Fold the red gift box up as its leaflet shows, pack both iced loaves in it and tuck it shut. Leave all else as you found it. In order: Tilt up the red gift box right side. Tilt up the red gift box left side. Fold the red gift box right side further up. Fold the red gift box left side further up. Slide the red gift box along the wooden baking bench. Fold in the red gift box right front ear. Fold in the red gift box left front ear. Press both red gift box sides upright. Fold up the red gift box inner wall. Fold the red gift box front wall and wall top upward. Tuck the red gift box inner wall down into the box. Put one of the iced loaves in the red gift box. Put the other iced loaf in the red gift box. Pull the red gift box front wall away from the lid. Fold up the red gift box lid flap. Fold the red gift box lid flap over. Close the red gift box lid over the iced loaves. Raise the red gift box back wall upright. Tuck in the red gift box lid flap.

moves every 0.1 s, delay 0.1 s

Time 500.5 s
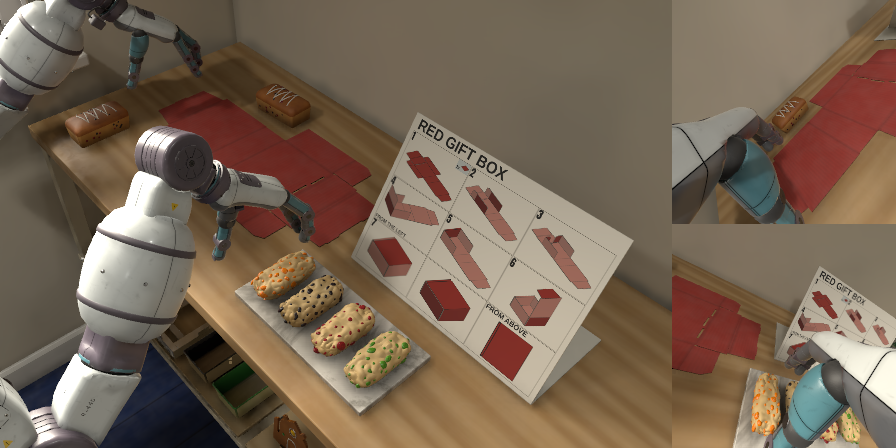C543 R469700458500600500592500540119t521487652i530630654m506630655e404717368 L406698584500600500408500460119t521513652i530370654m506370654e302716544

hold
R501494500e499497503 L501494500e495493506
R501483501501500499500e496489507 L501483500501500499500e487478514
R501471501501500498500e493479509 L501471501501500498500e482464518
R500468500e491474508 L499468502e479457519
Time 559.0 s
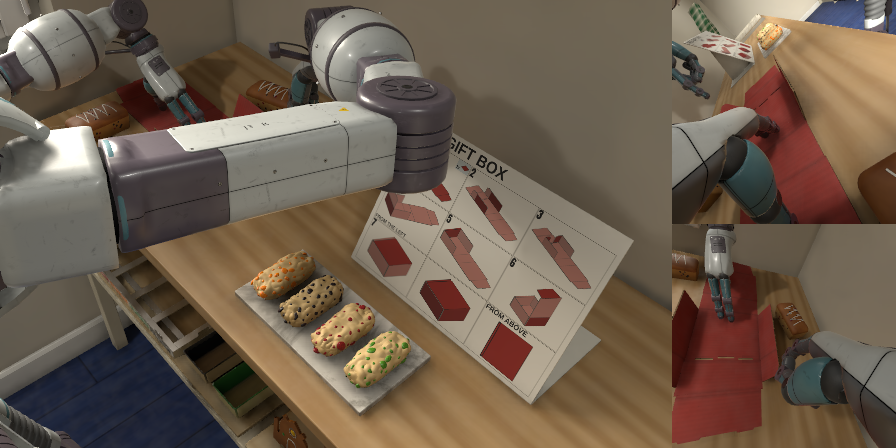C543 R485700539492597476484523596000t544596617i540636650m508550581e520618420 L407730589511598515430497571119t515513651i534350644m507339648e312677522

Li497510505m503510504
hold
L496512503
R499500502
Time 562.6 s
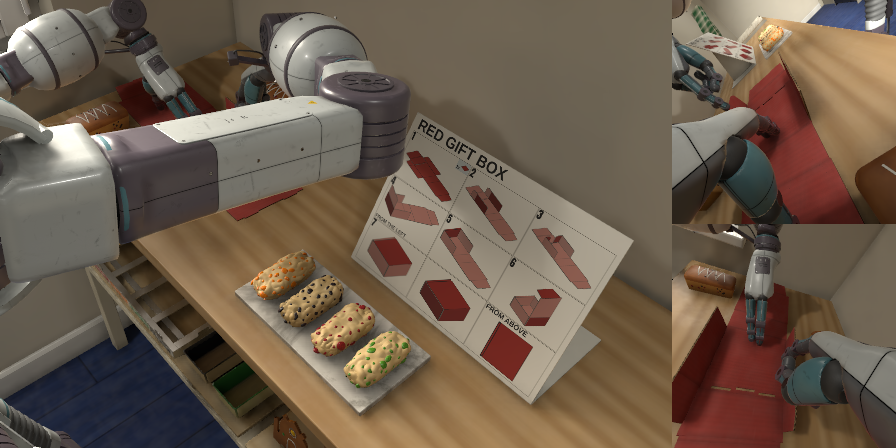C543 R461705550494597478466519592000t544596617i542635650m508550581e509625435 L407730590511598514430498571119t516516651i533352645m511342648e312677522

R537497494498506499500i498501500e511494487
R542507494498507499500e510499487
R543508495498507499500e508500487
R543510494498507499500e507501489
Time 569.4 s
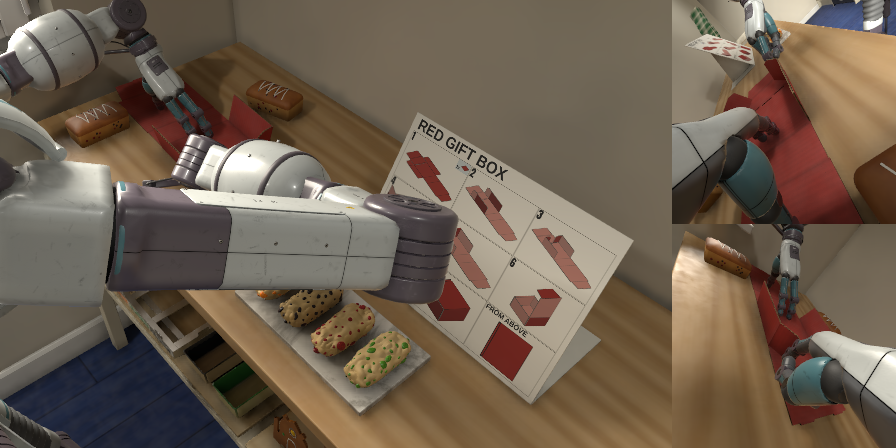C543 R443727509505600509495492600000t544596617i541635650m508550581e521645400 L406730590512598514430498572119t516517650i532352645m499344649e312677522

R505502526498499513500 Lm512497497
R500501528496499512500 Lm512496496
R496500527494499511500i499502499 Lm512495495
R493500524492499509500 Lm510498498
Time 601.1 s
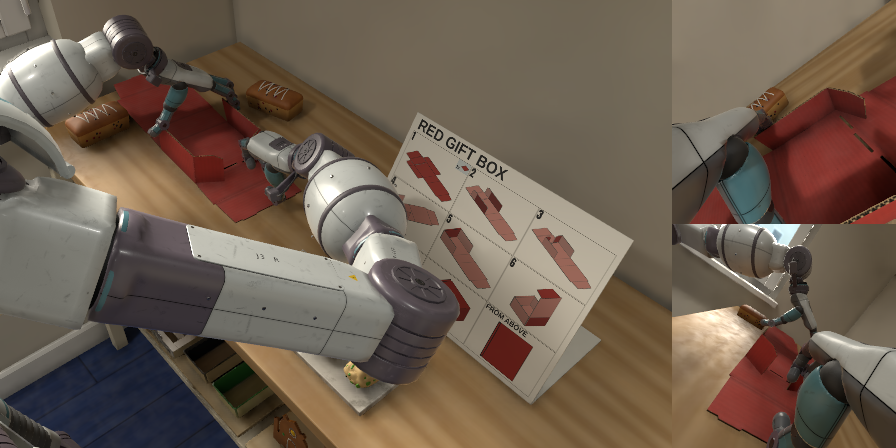C543 R463721522476591532445460573030t523523635i524593636m508554593e519659382 L423721572497600497421496439119t520544630i530346636m506346638e306691506

R504514496e497508495 L501508502498499494500t501496503i500505503
R502517501e495509499 L500508502497499494500
R500517501 L499508502496500494500t501495504i500503502
R500512501 L498508503496500494500t501494504m500505502
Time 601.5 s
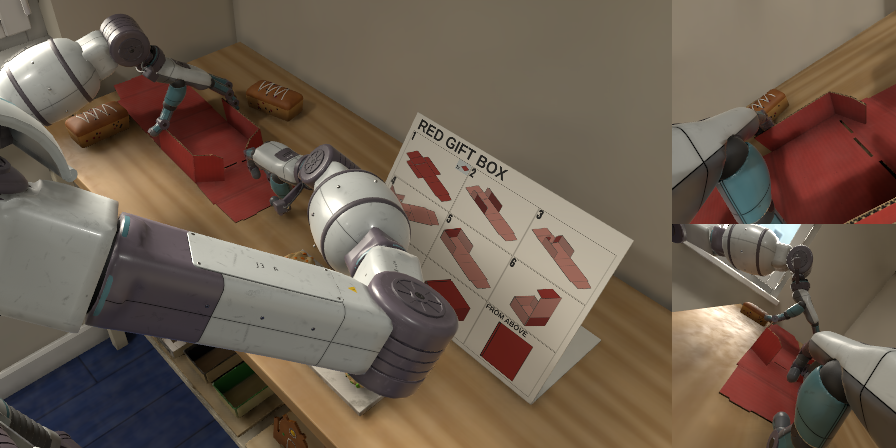C543 R465726520475591532445459573030t524523635i524593636m508554593e519661379 L423721573502600492421497439119t521545630i530349638m506350642e305691506

R500506501 L497507504497500494500
L496507505497499495500t499493505i499503502
L496507505498499496500
L497507504499500496500
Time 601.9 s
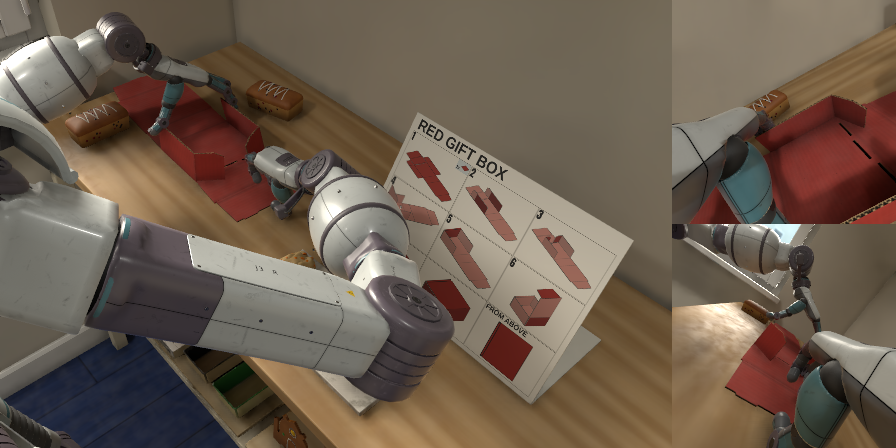C543 R465728520475591532445459573030t524523635i524593636m508554593e518663379 L422721574507599486421497439119t524544631i530351640m506351642e304691506

L497507504499500496500t498496502i500501500
L497507504t497497501m500503501
L497507503499501497500t496498501i500499499m500502501
L498507502t497497502
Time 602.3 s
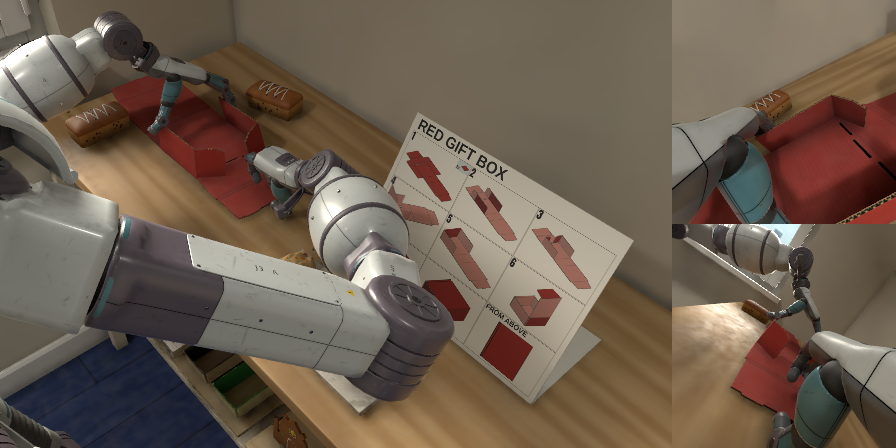C543 R465728520475591532445459573030t524523635i524593636m508554593e518663379 L422720574509598484421497438119t525544631i530351640m506352643e304691506

Li500500501m500503501
Lt497495503i500502501
hold
hold
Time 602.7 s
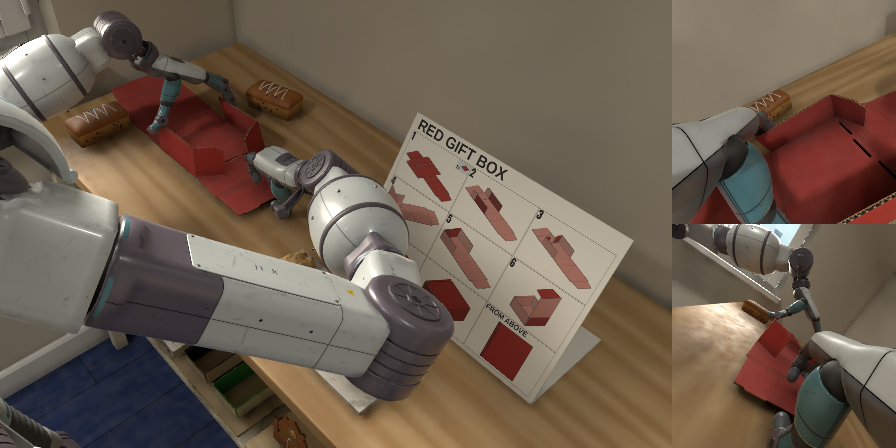C543 R465728520475591532445459573030t524523635i524593636m508554593e518663379 L422720575510598483421497439119t525544631i530351640m506352643e304691506

Lt497496503i500501500m500502501
Lt497498501i500496497m500497497
Lt497500500i500491493m500491492
Lt496501499i500490492m500493493
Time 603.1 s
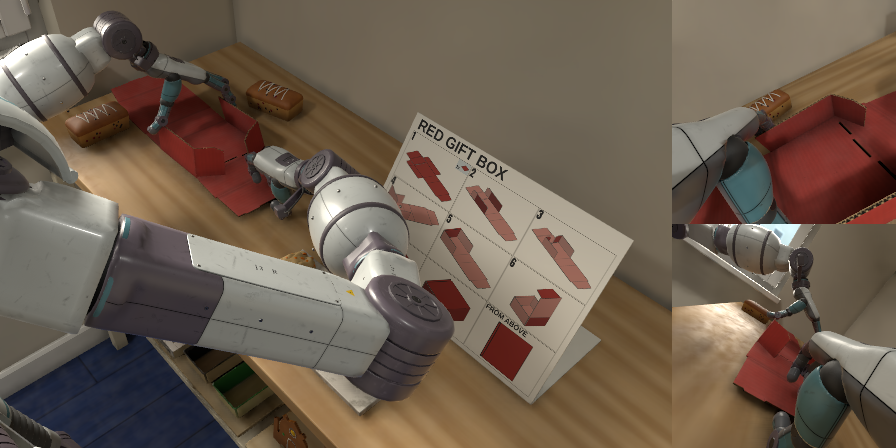C543 R465728520475591532445459573030t524523635i524593636m508554593e518663379 L422721575509598482421497439119t525544631i530349638m506350641e304691506

Lm499491491
Lt495499500i500497497m499495495
Lt494499500
hold
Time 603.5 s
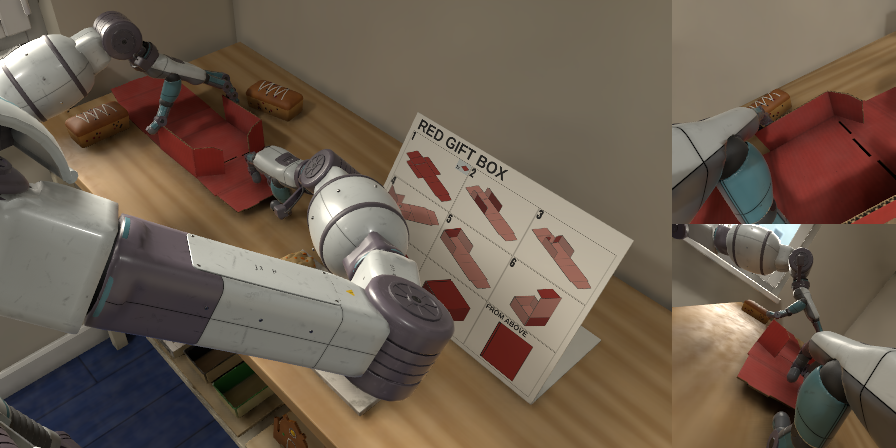C543 R465728520475591532445459573030t524523635i524593636m508554593e518663379 L422721575509598482421496439119t525546630i530340631m505340631e304691506

Lt493498500
hold
Lt493498501
hold
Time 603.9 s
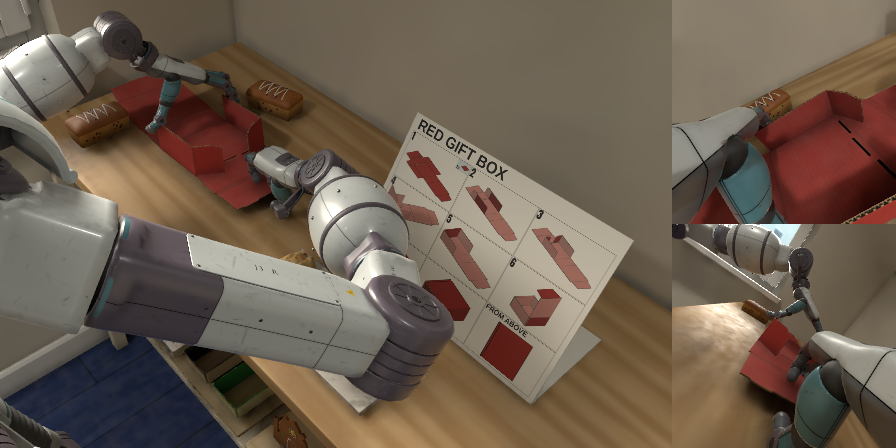C543 R465728520475591532445459573030t524523635i524593636m508554593e518663379 L421721574509598482421496438119t522545629i530340630m505340631e304691506

hold
R497502505501500501500 Lt495498501
R494503509 Li499500500
R490503513 Lt494497501
R490501515
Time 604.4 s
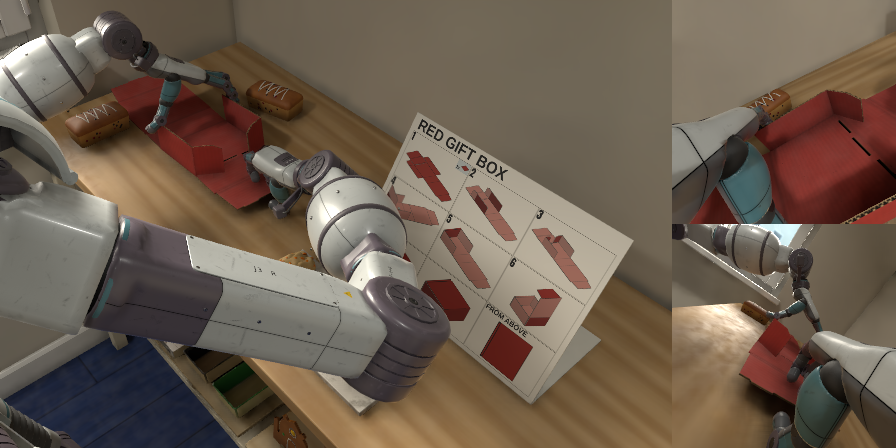C543 R463729522474591533445458572030t523523635i524593636m508554593e516664380 L421721574509598482421496438119t522545629i530340630m505340631e304691506

R489502516t501500500
R490501514
R494501509 Lt496497502i501501501
L500507501502501497500
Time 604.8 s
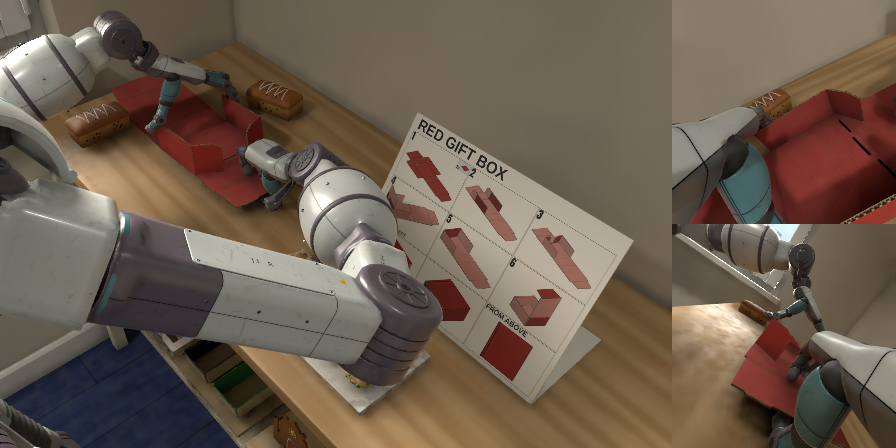C543 R459729527475591533445459572030t524523635i524593636m508554593e515665386 L421720574509598482421496438119t520545629i529340630m505340631e304691506

L502508499504501499500t497497502
L504508496507501501500
Rt500499500 L505508495508501503500
L505509495509501503500t497496502
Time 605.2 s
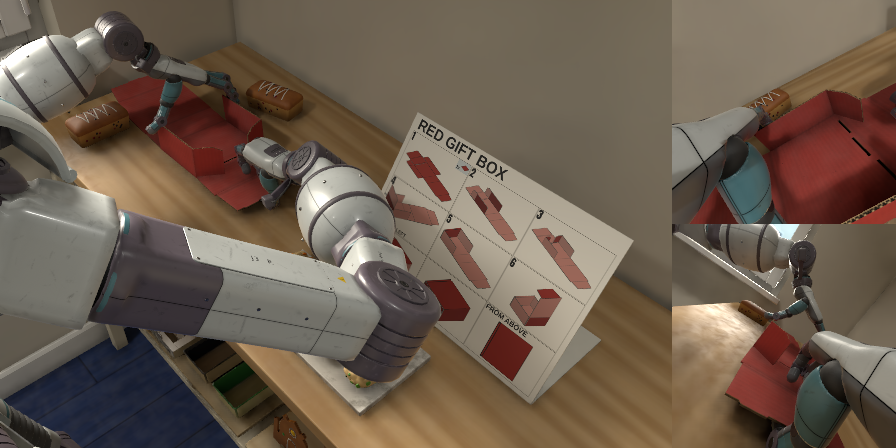C543 R459729528475591533445459572030t524523635i524593636m508554593e515665387 L422721574507599486422496438119t521545629i530340630m505340631e304691506

L505509496509501503500
L505509496509501503500
L505509498507501502500t501496502
Rt500501500 L504508500505501500500t503497503
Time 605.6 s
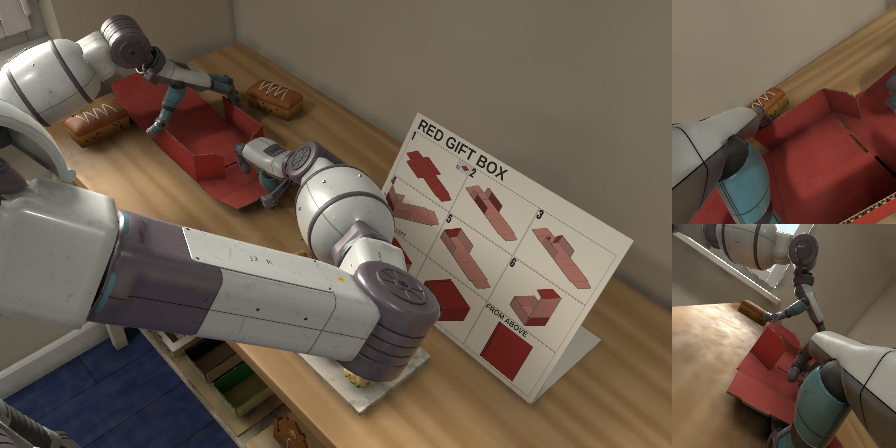C543 R458728528475591533445458572031t524522635i524593636m508554593e515665387 L422721572498600496421496438119t517545629i530340630m505340631e305691506

Lt504497503
Lt505496503
Lt505496503
Lt505496503
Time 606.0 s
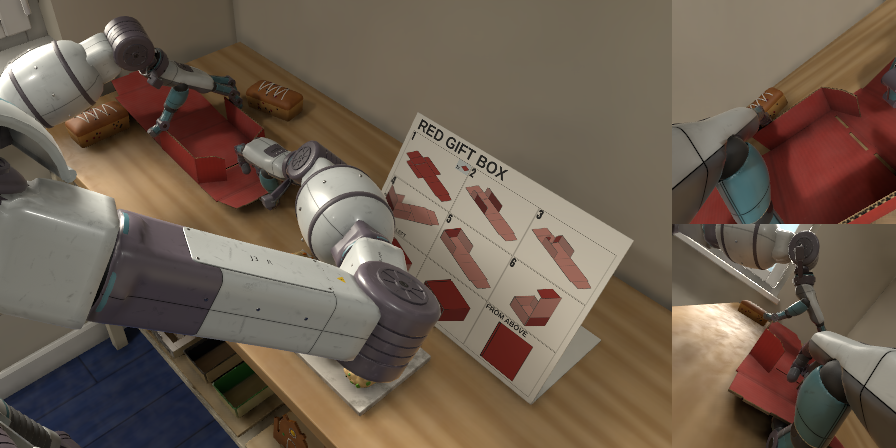C543 R459729528475591533445459572030t524523635i524593636m508554593e515665387 L423721572496600499421496439119t518545629i530340630m505340631e306691506

R500500501t500501499 Lt505496503
R500495502e503496501 L501507501501499497500
R499490503e504493502 L501507501501499496500t505496503
R498485505e505490504
R496484507e504490506 Lt505495504
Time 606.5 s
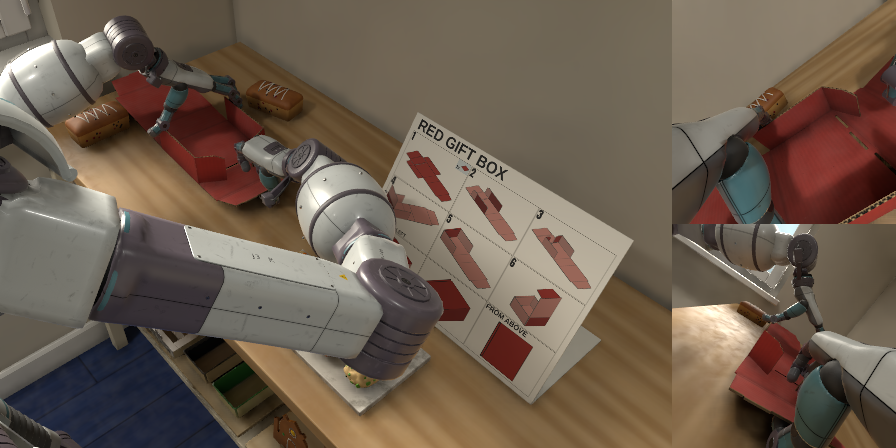C543 R458727528475591533445458572030t524523635i524593636m508554593e516664387 L423721572497600498421496439119t520545629i530340630m505340631e305691506

R493485510t500501499e503490510 L502508500t505495504
R490486513e502491514 Lt506495504i500502501
R488487516e500492517
R487490518500500500500e499493519
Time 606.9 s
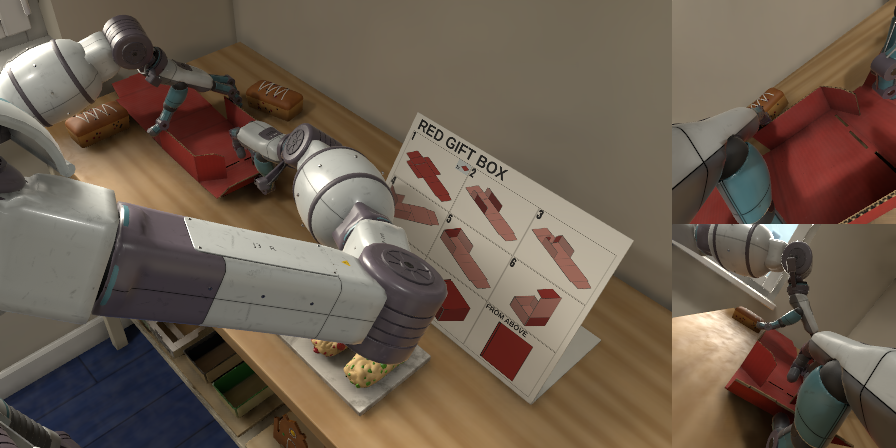C543 R456720532475591533445458572030t524523634i524593636m508554593e517660391 L423721572497600498420496439119t521545629i530339630m505340631e305691506

R486493519e497492522 Li499503502
R486498519499500499500e496493524 Lt505494504
R487501519
R487506518
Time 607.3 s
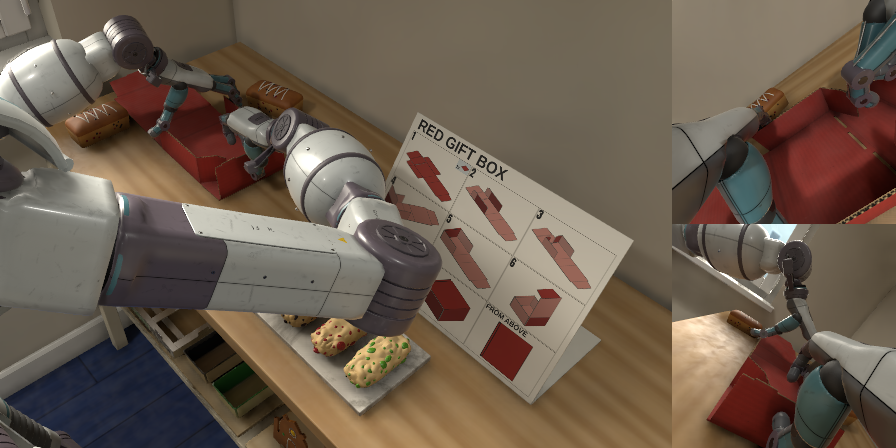C543 R450717539475591533445458572030t524523634i524593636m508554593e516657399 L423721573497600498421496439119t523545629i529340630m505340631e305691506

R489509516499500499500 Lt503494504i501502501
R490510515498500499500
R492512513498500499500 Lt502494504
R491512510498500499500t501500501
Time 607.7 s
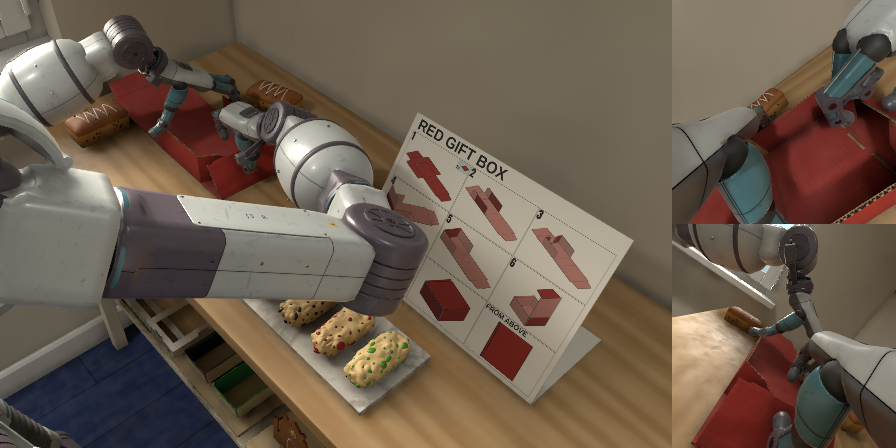C543 R446719545476592531444461573030t523523633i524593636m508554593e512657407 L423721573497600498421496439119t522545630i529342631m505340631e305691506

R496500502500500500500 Li501500501
R503485492503500502500e509497485 Lt505495504i501500501
R514476482505500504500t503499502e515498469
R523471473507500505500t502499502e516500458 Lt504494504
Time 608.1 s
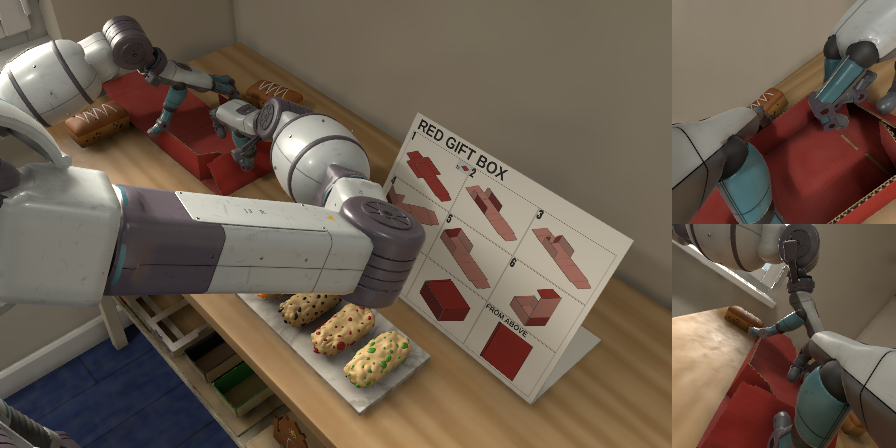C543 R445718545476592531444461573030t523523634i524593636m508554593e513656407 L423721573497600498421496439119t521545630i530340631m505340631e305691506

R527475466508500506500
R527480466508500507500
R518490478505500505500t499500499
R507498492 Lt503494504i500500499
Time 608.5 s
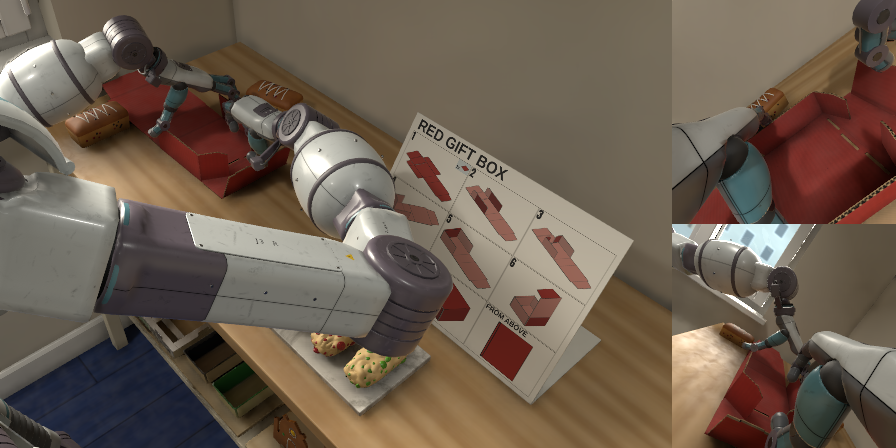C543 R455706533470586541447450568031t525522636i524593636m508554593e518659388 L423721572497600498421497439119t522545630i530341631m505340631e305691506

hold
hold
hold
hold
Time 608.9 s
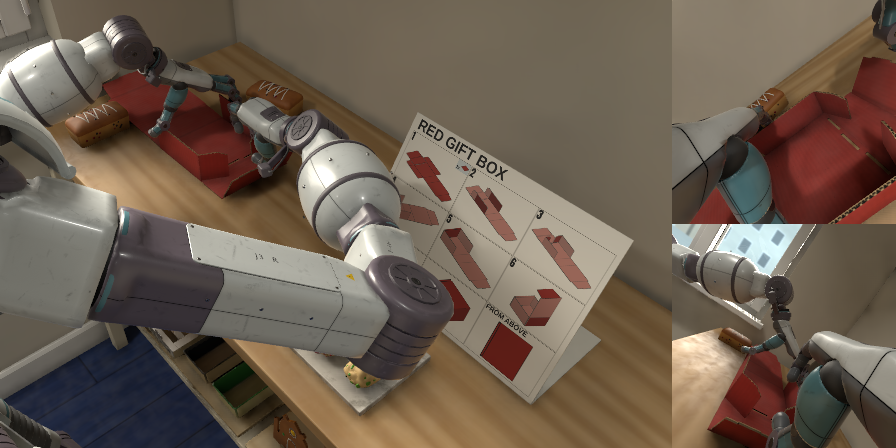C543 R456705531468585542448447568030t524523635i524593636m508554593e518660385 L423721573497600498421497439119t522545630i530340630m505340631e305691506

Li500501501
hold
R501501501
Lt502494504
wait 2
Rt500500501i500502502 Li499500501
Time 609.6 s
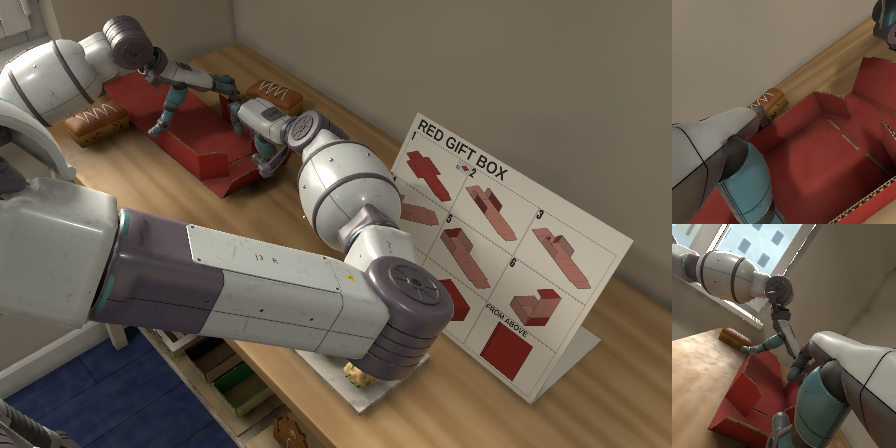C543 R457705531468585542448447568030t524523635i524593636m508554593e518660385 L423721572497600498421497439119t522544630i530340630m505340631e305691506

Rt500494509i500509511m500502514
Rt502481517i502523518m498515539
Rt502471516i503530514m497551556
Rt499472508i506523505m498565545 Li500501500
Rt497482500i505509500m500553520
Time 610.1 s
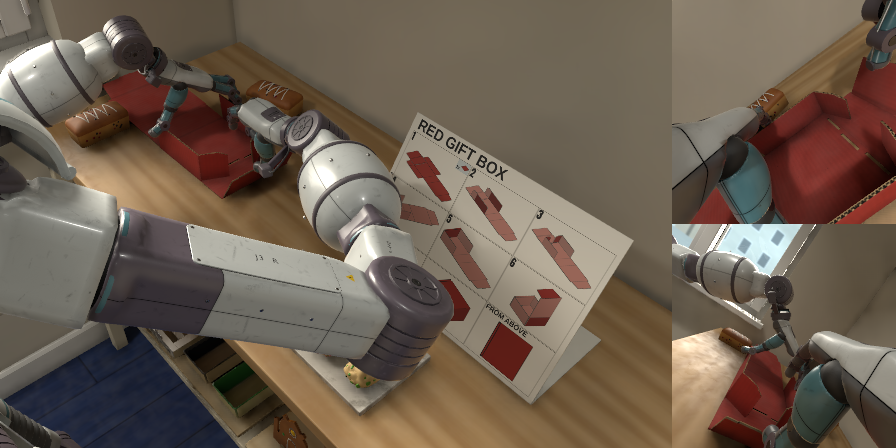C543 R457705531468585542448447568069t526505651i525618654m506569634e518660385 L423721572497600498421497439119t522544630i529340631m505340631e305691506

Rt496492498i503503499m501527502 Lt502495504
Rm500515499
Rm500509500
Lt500499500i501498497m501502503
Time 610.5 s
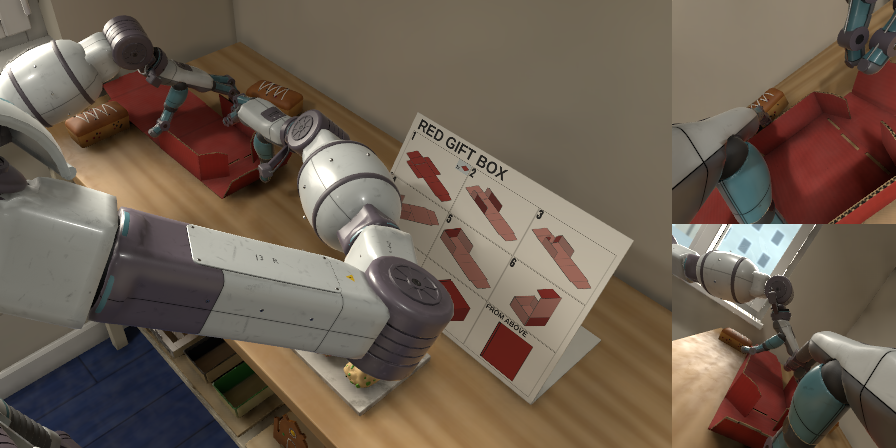C543 R457705531468585542448447568117t522487652i530625655m506625654e518660385 L423721572497600498421497439119t521545630i529340630m505340631e305691506

L501508500i505494496
Lt500499500
Li505495496m500502503
Li502496498
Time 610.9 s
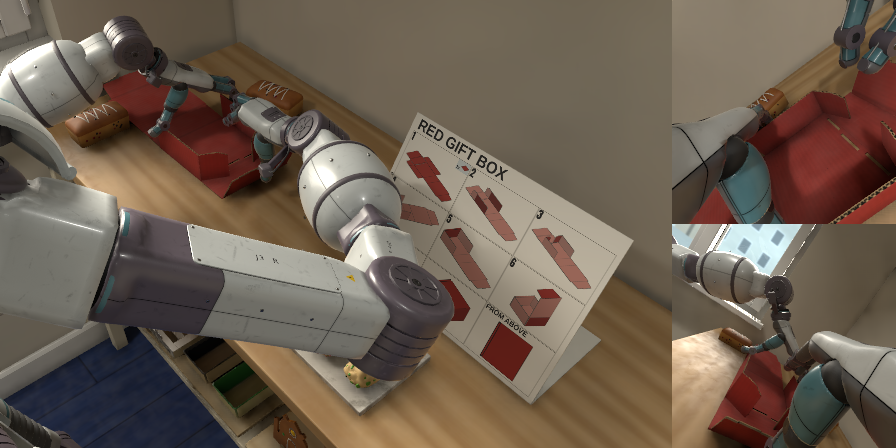C543 R457705531468585542448447568119t522487651i530625655m506630654e518660385 L423721572497600498421497439119t520545629i533335627m506341634e305691506

Li500498499m500502503
Li499499500m501502503
Li499498499
Lm501502503
Lm500502503
hold
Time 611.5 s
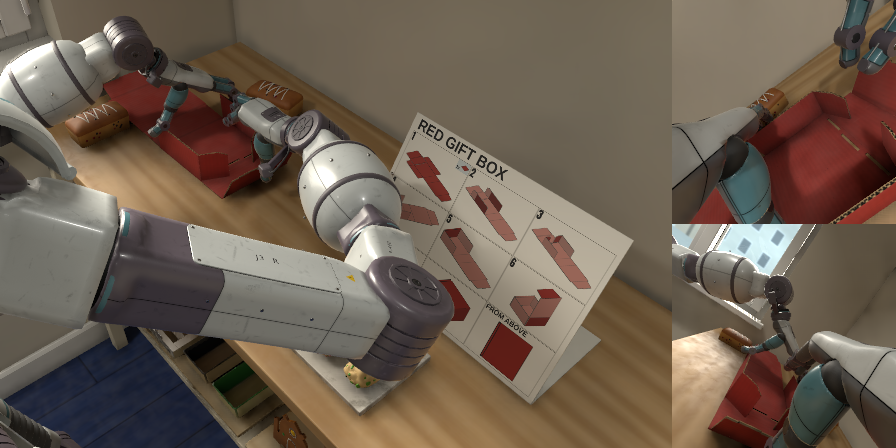C543 R457705531468585542448447568119t521487651i530625655m506630654e518660385 L423721572497600498421497439119t520545629i534330624m507342638e305691506

hold
hold
R506507504502496502500t500507501i500502499m500498500 L500507498
R510513507503493503500t500511502i500499500m500495500 L499506496
R509517508503494503500t500513501i500496499m500492500 L498505495501500498500
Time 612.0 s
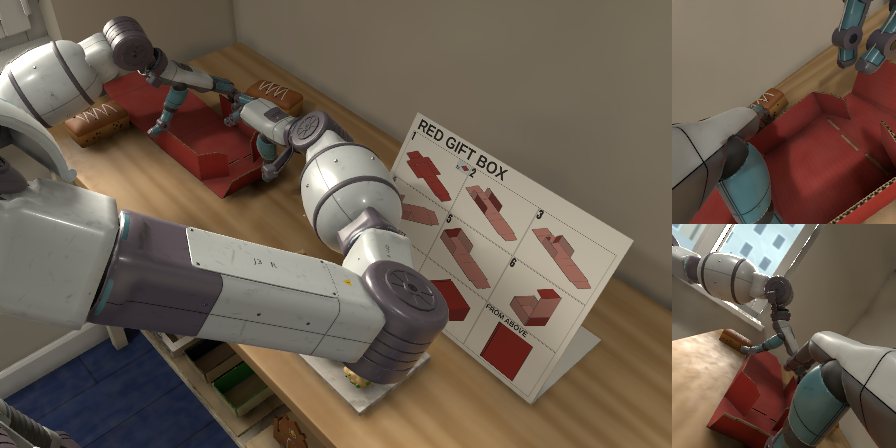C543 R458707532465584542447445565116t522490652i530623655m506629654e517663385 L423721572497600498421497439119t519545629i534330624m506342639e305691506

R505514508502496502500t500508501i500495499m500490500 L499504495t501499501i500498498m500502503
R501514505t500506500i500495498m500489500 L499504496
R498512503t500505500i500494499m500495500 Lm501502503
R498512503i500497500m500495500 Lm501502503
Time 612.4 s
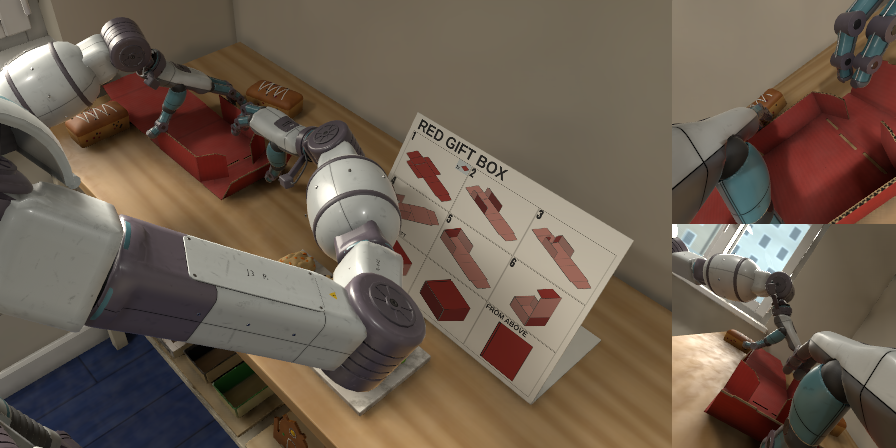C543 R459712534461582542445443561095t522501653i530616655m506617654e510671387 L423721570498600498421497439119t519545629i534328622m506340640e304691505

R497513503i500499500m500499500e495505503 Li500499500
R497513503t500506500i500497500m500497500e495505504 Lm501502503
R497511503t499500500i500498500m500497500e496505503
R498508502t500499500e497503502
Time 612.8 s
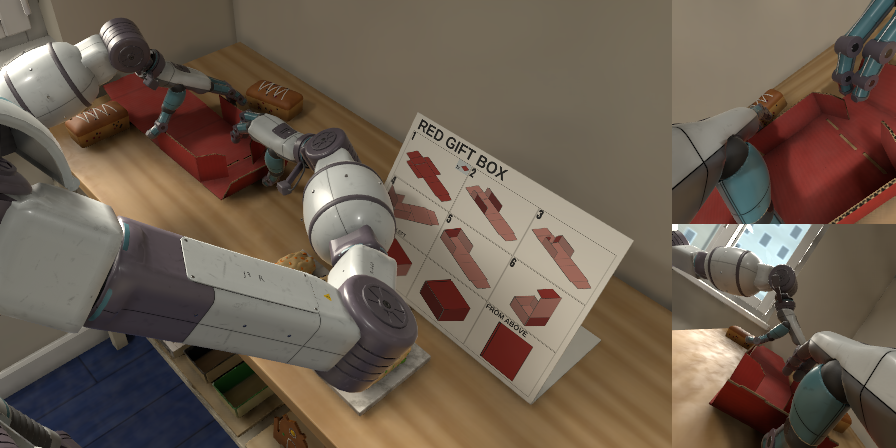C543 R458717535461582542445443561086t522507653i530612655m506614654e508674389 L422721570498600499421498439119t519545629i535327622m506339641e303691505

Re499501501
Rt500499500
hold
hold
hold
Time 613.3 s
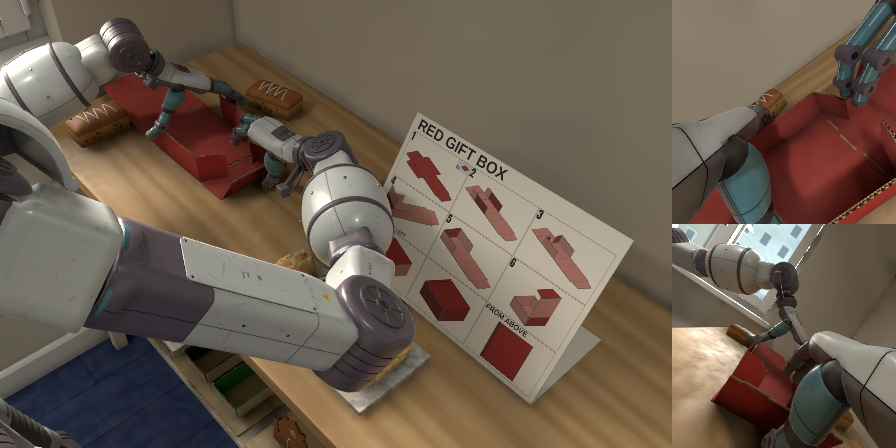C543 R458718536461582542445443561087t521505653i530612655m506612654e507674389 L422721570498600499421498439119t519545629i534327622m507339642e303691505

hold
R500500501
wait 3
Lt500499500i503502502m500494496
Lt500499500m501494496
Lt500500501m501494496
Lt501500500i500501501m502494496
Lm501494496
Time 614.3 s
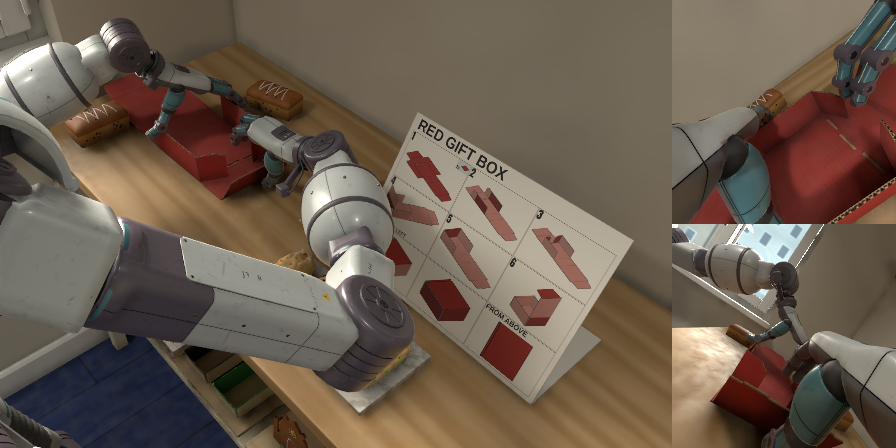C543 R458718536461582542445443561087t521505653i530612655m506612654e507674389 L422721570498600498421497439119t518545629i537328624m507333638e304692505

Lm500494496
Li500502502m499494495
Lm499494495
Li500502502
